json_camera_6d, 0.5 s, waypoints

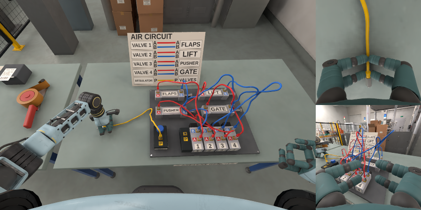R 426 124 494, -45 -69 56, 89 -38 25, 26, tips 19 -21 109, 19 21 109, -19 21 109, -19 -21 109. L -257 120 783, 11 63 77, 19 75 -64, 0, tips 19 7 110, 19 -8 110, -19 -11 108, -19 11 108. Base. Head 0 57. Camera 1540, 0 -54 -84
{"right": {"position": [0.426, 0.124, 0.494], "rotation": [-0.039, -0.614, -0.788, 0.893, -0.375, 0.248], "gripper": 0.026, "thumb": [0.019, -0.021, 0.109], "index": [0.019, 0.021, 0.109], "middle": [-0.019, 0.021, 0.109], "ring": [-0.019, -0.021, 0.109]}, "left": {"position": [-0.257, 0.120, 0.783], "rotation": [0.976, -0.212, 0.040, 0.189, 0.749, -0.635], "gripper": 0.000, "thumb": [0.019, 0.007, 0.110], "index": [0.019, -0.008, 0.110], "middle": [-0.019, -0.011, 0.108], "ring": [-0.019, 0.011, 0.108]}, "base": [0.000, 0.000, 0.000], "head": [0.000, 0.997]}

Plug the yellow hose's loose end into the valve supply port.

{"right": {"position": [0.426, 0.125, 0.494], "rotation": [-0.038, -0.612, -0.790, 0.893, -0.376, 0.248], "gripper": 0.026, "thumb": [0.019, -0.021, 0.109], "index": [0.019, 0.020, 0.109], "middle": [-0.019, 0.021, 0.109], "ring": [-0.019, -0.021, 0.109]}, "left": {"position": [-0.299, 0.115, 0.783], "rotation": [0.992, -0.123, -0.009, 0.062, 0.561, -0.825], "gripper": 0.000, "thumb": [0.019, 0.000, 0.105], "index": [0.019, 0.002, 0.103], "middle": [-0.019, -0.004, 0.104], "ring": [-0.019, 0.004, 0.104]}, "base": [0.000, 0.000, 0.000], "head": [-0.002, 0.996]}
